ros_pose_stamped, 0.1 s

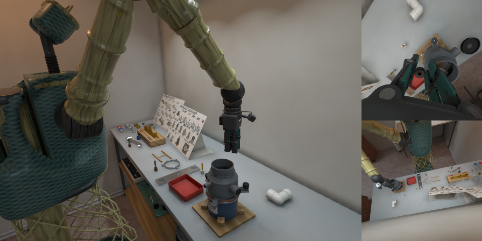R 537 -543 281, 3 2 -100, -93 -37 -4, 25. Base. Camera -89 -1032 667, 57 75 -32, 78 -62 -7
pose: {position: {x: 0.5375, y: -0.5435, z: 0.2810}, orientation: {x: -0.827, y: 0.561, z: -0.008, w: 0.018}}
gripper: {position: 0.0249}
base: {forward: 0.0000, left: 0.0000, turn_left: 0.000}

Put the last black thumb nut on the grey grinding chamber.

pose: {position: {x: 0.5021, y: -0.5806, z: 0.2950}, orientation: {x: -0.827, y: 0.562, z: -0.008, w: 0.013}}
gripper: {position: 0.0122}
base: {forward: 0.0001, left: 0.0000, turn_left: 0.000}
